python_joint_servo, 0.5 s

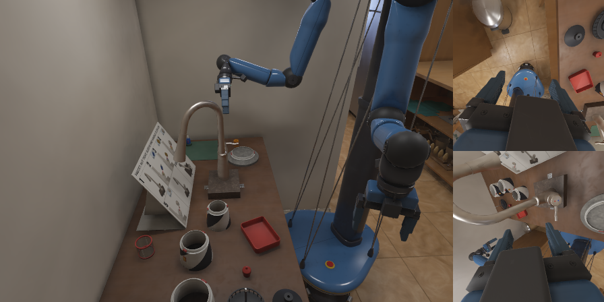R joints 21 9 101 47 -107 12, 505 -216 331, 21 67 -71, -21 -68 -71, 70. L joints 50 7 102 0 -110 1, 333 517 265, -1 0 -100, 78 -62 -1, 94. Torso joints 845. Base. Camera 801 863 780, -22 -83 -51, -96 29 -4
right.servo_j([0.375, 0.155, 1.769, 0.824, -1.866, 0.205])
right.gripper.move(0.070)
left.servo_j([0.880, 0.130, 1.788, -0.002, -1.921, 0.018])
left.gripper.move(0.094)
torso.move(0.845)
base.move(0.000, 0.000, 0.000)

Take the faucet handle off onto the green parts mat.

base.move(0.014, -0.018, 0.018)
